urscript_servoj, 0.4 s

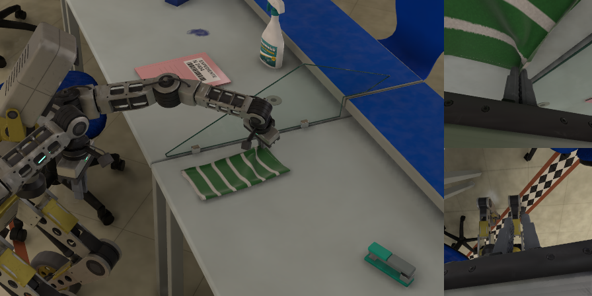R joints 140 40 -96 99 -46 109 -124, 331 -161 251, 0 1 -100, 16 -99 -1, 15. L joints 102 31 -110 35 82 -93 67, 591 457 32, -4 43 -90, -91 36 21, 2. Torso joints 152. Camera 1048 -1122 1346, -27 72 -63, 92 38 4
servoj([2.4500, 0.6944, -1.6673, 1.7258, -0.8024, 1.9068, -2.1623]) # right
rq_move(220) # right
servoj([1.7769, 0.5456, -1.9219, 0.6182, 1.4268, -1.6315, 1.1758]) # left
rq_move(251) # left
set_torso([0.152])

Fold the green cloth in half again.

servoj([1.7603, 0.5498, -1.9298, 0.6350, 1.4037, -1.6077, 1.0618]) # left
rq_move(248) # left
